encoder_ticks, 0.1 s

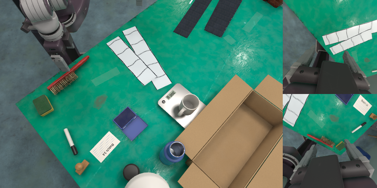R joints 71 0 0 131 0 49 -71, 146 -441 321, 0 -1 -100, -1 -100 1, 94. L joints -34 28 5 96 0 52 34, 411 -48 271, 0 0 -100, 0 -100 0, 94. Torso joints 714. Camera 421 -848 908, 0 40 -92, 100 0 0
2859,2048,2048,3535,2050,2604,1239,94,1663,2363,2099,3138,2048,2641,2434,94,714

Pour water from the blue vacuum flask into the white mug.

2828,2057,2059,3532,2053,2530,1279,94,1662,2363,2099,3137,2048,2641,2434,94,714
